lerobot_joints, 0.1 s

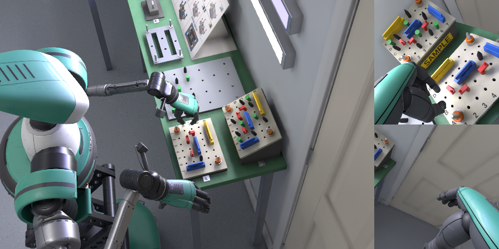R joints 101 84 -71 144 -100 87 -120, 350 -224 341, 0 0 -100, 100 0 0, 96, tips 15 -12 123, 21 106 124, 4 106 125, -13 107 122, -28 104 102. L joints -3 26 -6 126 22 -81 11, 410 208 70, -5 -1 -100, -98 17 5, 8, tips 15 -30 124, 15 -64 125, 6 -43 73, -10 -40 65, -21 -39 59. Torso joints 334. Base. Camera 336 -831 1652, 4 55 -84, 99 -14 -4
{"right_j1.pos": 101.1, "right_j2.pos": 83.8, "right_j3.pos": -71.3, "right_j4.pos": 144.0, "right_j5.pos": -99.6, "right_j6.pos": 86.7, "right_j7.pos": -120.0, "right_grip.pos": 100, "right_thumb_x.pos": 14.9, "right_thumb_y.pos": -12.0, "right_thumb_z.pos": 123.1, "right_index_x.pos": 21.1, "right_index_y.pos": 105.7, "right_index_z.pos": 124.2, "right_middle_x.pos": 3.9, "right_middle_y.pos": 106.2, "right_middle_z.pos": 125.3, "right_ring_x.pos": -12.5, "right_ring_y.pos": 106.7, "right_ring_z.pos": 121.6, "right_little_x.pos": -28.2, "right_little_y.pos": 104.4, "right_little_z.pos": 102.2, "left_j1.pos": -2.6, "left_j2.pos": 25.6, "left_j3.pos": -6.4, "left_j4.pos": 126.3, "left_j5.pos": 21.6, "left_j6.pos": -81.3, "left_j7.pos": 11.4, "left_grip.pos": 9, "left_thumb_x.pos": 14.9, "left_thumb_y.pos": -30.3, "left_thumb_z.pos": 124.0, "left_index_x.pos": 15.2, "left_index_y.pos": -63.9, "left_index_z.pos": 125.5, "left_middle_x.pos": 6.2, "left_middle_y.pos": -43.3, "left_middle_z.pos": 73.1, "left_ring_x.pos": -9.6, "left_ring_y.pos": -39.8, "left_ring_z.pos": 65.0, "left_little_x.pos": -21.2, "left_little_y.pos": -38.9, "left_little_z.pos": 58.6, "t1.pos": 333.5, "forward.pos": 0.0, "left.pos": 0.0, "turn_left.pos": 0.0}

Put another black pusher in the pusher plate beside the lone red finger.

{"right_j1.pos": 101.1, "right_j2.pos": 83.9, "right_j3.pos": -71.3, "right_j4.pos": 144.0, "right_j5.pos": -99.6, "right_j6.pos": 86.7, "right_j7.pos": -120.1, "right_grip.pos": 100, "right_thumb_x.pos": 14.9, "right_thumb_y.pos": -11.9, "right_thumb_z.pos": 123.1, "right_index_x.pos": 21.1, "right_index_y.pos": 105.6, "right_index_z.pos": 124.3, "right_middle_x.pos": 3.9, "right_middle_y.pos": 106.2, "right_middle_z.pos": 125.3, "right_ring_x.pos": -12.6, "right_ring_y.pos": 106.7, "right_ring_z.pos": 121.6, "right_little_x.pos": -28.2, "right_little_y.pos": 104.3, "right_little_z.pos": 102.2, "left_j1.pos": -8.5, "left_j2.pos": 34.6, "left_j3.pos": 5.5, "left_j4.pos": 123.5, "left_j5.pos": 45.7, "left_j6.pos": -75.7, "left_j7.pos": -8.9, "left_grip.pos": 9, "left_thumb_x.pos": 15.0, "left_thumb_y.pos": -30.9, "left_thumb_z.pos": 124.0, "left_index_x.pos": 15.0, "left_index_y.pos": -63.6, "left_index_z.pos": 125.4, "left_middle_x.pos": 5.8, "left_middle_y.pos": -43.7, "left_middle_z.pos": 73.3, "left_ring_x.pos": -9.6, "left_ring_y.pos": -39.9, "left_ring_z.pos": 65.3, "left_little_x.pos": -21.3, "left_little_y.pos": -39.0, "left_little_z.pos": 60.0, "t1.pos": 333.5, "forward.pos": 0.0, "left.pos": -0.1, "turn_left.pos": 0.0}
